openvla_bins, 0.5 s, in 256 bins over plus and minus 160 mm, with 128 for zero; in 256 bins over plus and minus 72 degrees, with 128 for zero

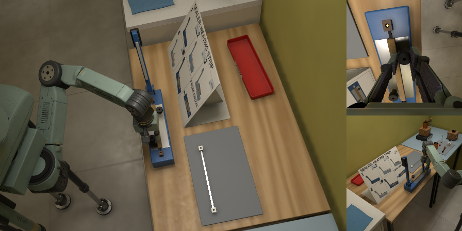R -81 82 1426, 12 50 86, -99 9 8, 24. Base. Camera 1351, -12 -49 -86

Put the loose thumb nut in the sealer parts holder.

128 128 128 117 81 45 0 128 128 128
